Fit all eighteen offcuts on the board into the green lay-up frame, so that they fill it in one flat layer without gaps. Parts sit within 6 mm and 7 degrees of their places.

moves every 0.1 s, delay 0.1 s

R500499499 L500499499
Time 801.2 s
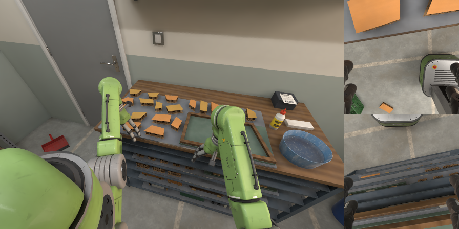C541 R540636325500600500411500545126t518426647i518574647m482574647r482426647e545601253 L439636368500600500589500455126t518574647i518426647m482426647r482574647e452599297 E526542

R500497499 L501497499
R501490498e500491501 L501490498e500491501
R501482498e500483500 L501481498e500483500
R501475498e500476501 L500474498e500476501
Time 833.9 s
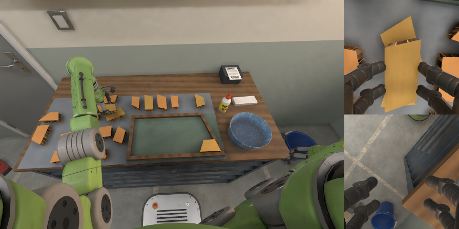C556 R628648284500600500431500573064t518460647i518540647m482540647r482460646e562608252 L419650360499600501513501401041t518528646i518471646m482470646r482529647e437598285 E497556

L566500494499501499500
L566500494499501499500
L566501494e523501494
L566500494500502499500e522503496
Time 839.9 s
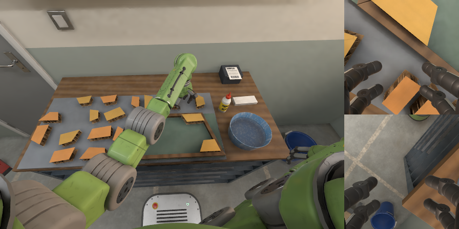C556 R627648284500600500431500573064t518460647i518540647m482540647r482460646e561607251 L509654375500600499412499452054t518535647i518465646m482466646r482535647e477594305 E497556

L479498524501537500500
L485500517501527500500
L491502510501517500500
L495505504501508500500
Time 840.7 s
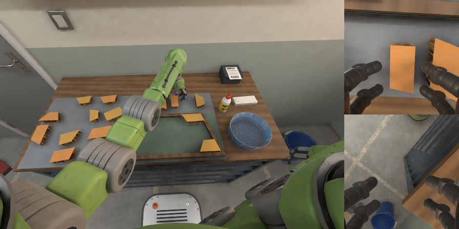C556 R627648284500600500431500573064t518460647i518540647m482540647r482460646e561607251 L503657383500600500400500494054t518535647i518465646m482466646r482535647e475591311 E497556

hold
L499503498
L498507498
L498512498500501500500
L499514498t500497500i500502500m500503500r500497500
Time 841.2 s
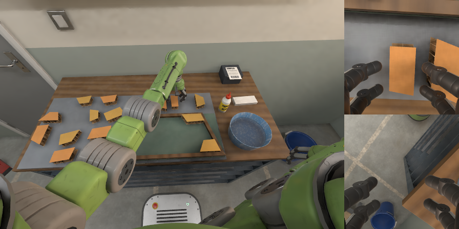C556 R627648284500600500431500573064t518460647i518540647m482540647r482460646e561607251 L502660383500600500400500494054t518535647i518465646m482466646r482535647e475593311 E497556

L499512498t500498500
L499507499t500494499i500508499m500508499r500492499
L499502499t500498500i500503500m500502500r500498500
Lt500496499i500504499m500505499r500495499
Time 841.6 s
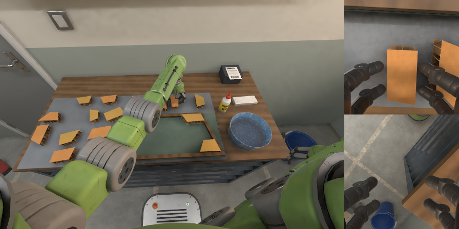C556 R627648284500600500431500573064t518460647i518540647m482540647r482460646e561607251 L503664383500600500400500494044t518530646i518470646m482471646r482529646e475593311 E497556

Lt500500501i500499501m500498501r500501501
Lt500498501i500501501m500502501r500498501
Lt500496501i500503501m500504501r500496501
Lt500495500i500505500m500505500r500494500
Lt500494500i500505500m500501500r500498500
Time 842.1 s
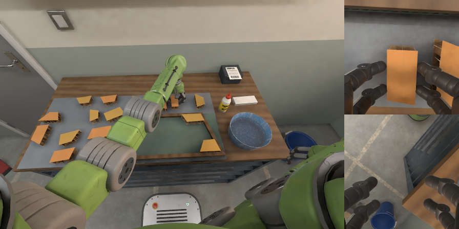C556 R627648284500600500431500573064t518460647i518540647m482540647r482460646e561607251 L503664383500600500400500494039t518527647i518472647m482472647r482528647e475593311 E497556

L499500498t500498499i500501500m500503499r500497499
Lt500495498i500506498m500509497r500491497
Lt500492497i500512497m500514496r500486496
Lt500490497i500515496m500516495r500484495
Lm500516496
L499498499
L499493499r500485496
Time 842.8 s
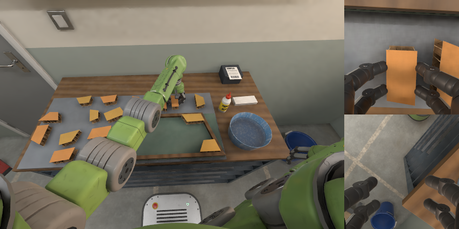C556 R627648284500600500431500573064t518460647i518540647m482540647r482460646e561607251 L503664383500600500400500494035t518525646i518474646m482473646r482526647e475593311 E497556

L499486498i500513496m500515496
L499475498
L498466497
L495471493500503500500
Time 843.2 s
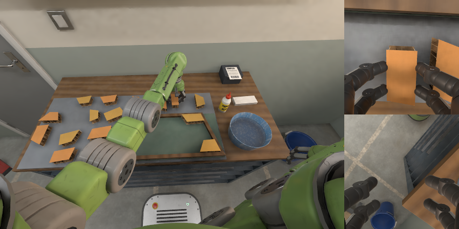C556 R627648284500600500431500573064t518460647i518540647m482540647r482460646e561607251 L503656383500600501400500494035t518525646i518474646m482473647r482526647e475591310 E497556

L492482486499507500500
L486493474499514500500e490523481
L480498464499521500500
L473501453499527500500
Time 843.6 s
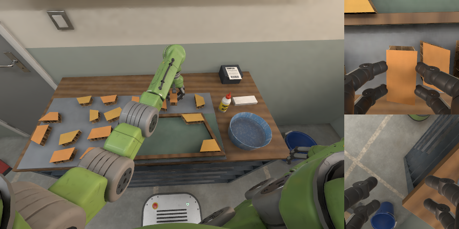C556 R627648284499600500431500573064t518460647i518540647m482540647r482460646e561607251 L499650376500600501400500509035t518525646i518474646m482473647r482526647e470600301 E497556

L470500447499531500500
L468501443499533501500
L468501443499534501500
L468501444498534501500
